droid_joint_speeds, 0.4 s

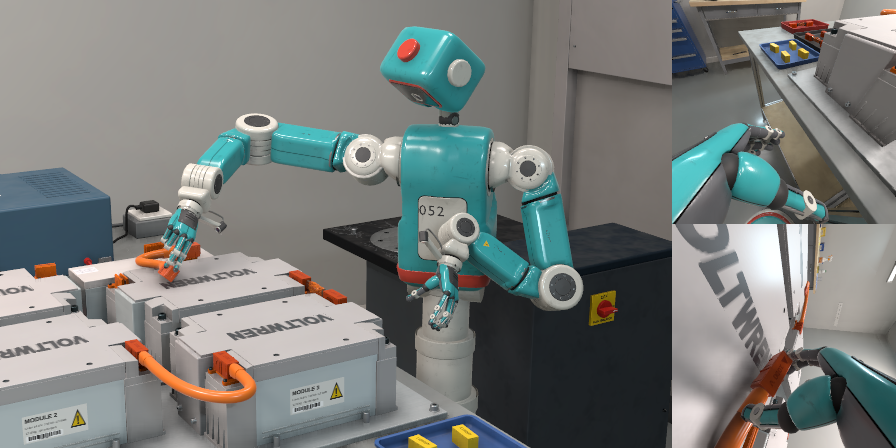R joints 29 100 -37 93 94 -25 -40, 358 -423 1015, 34 -46 -82, 87 49 9, 55, tips 18 3 83, 17 75 80, 3 60 83, -6 27 40, -13 26 36. L joints 18 22 -66 144 -17 -104 128, 243 -6 925, 34 -66 -67, -70 -66 29, 63, tips 10 8 81, 14 -69 82, 3 -70 83, -8 -70 80, -19 -69 68. Torso joints 384. Camera 2035 299 1588, -93 -24 -27, -25 97 0

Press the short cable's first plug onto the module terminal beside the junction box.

[0.03, -0.17, 0.25, -0.19, -0.03, -0.45, -0.38, 0.36, -0.002, -0.007, 0.000, 0.000, 0.000, 0.000, 0.000, 0.000, 0.000, 0.000, 0.000, 0.000, -0.001, 0.003, 0.001, 0.00, 0.00, -0.01, 0.00, -0.01, 0.00, 0.00, 0.00, 0.000, 0.000, 0.000, 0.000, 0.000, 0.000, 0.000, 0.000, 0.000, 0.000, 0.000, 0.000, 0.000, 0.000, 0.000, 0.000]
